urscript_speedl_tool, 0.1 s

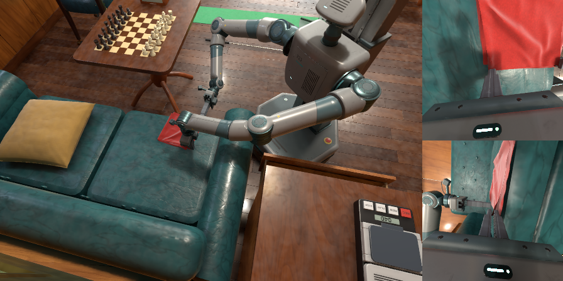R -111 1132 782, -36 14 -92, 5 99 13, 7. L -157 1140 607, 0 100 0, 30 0 96, 0. Camera 1604, -4 87 49, 100 5 0

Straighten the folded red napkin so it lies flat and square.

speedl(in_tool([0.000, 0.003, -0.027, 0.00, 0.00, 0.00]), a=5) # right
rq_move(226) # right
speedl(in_tool([0.000, 0.000, 0.000, 0.00, 0.00, 0.00]), a=5) # left
rq_move(254) # left
